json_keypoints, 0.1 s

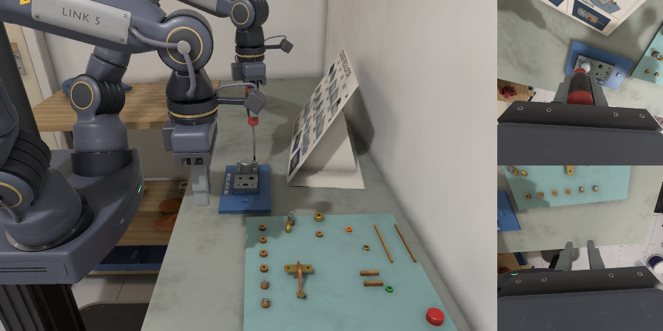R 406 -276 1047, 0 0 -100, 1 -100 0, 24. L 475 116 1037, 0 0 -100, 21 -98 0, 29. Base. Camera 498 -761 1350, -4 88 -47, 100 2 -4
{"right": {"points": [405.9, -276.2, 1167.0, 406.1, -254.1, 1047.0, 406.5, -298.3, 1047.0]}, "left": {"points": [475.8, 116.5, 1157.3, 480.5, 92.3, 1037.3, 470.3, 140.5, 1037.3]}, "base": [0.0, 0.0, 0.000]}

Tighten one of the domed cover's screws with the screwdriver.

{"right": {"points": [405.9, -276.2, 1167.0, 406.2, -254.1, 1047.0, 406.6, -298.3, 1047.0]}, "left": {"points": [476.2, 115.6, 1157.6, 483.0, 107.4, 1037.6, 468.7, 123.3, 1037.6]}}
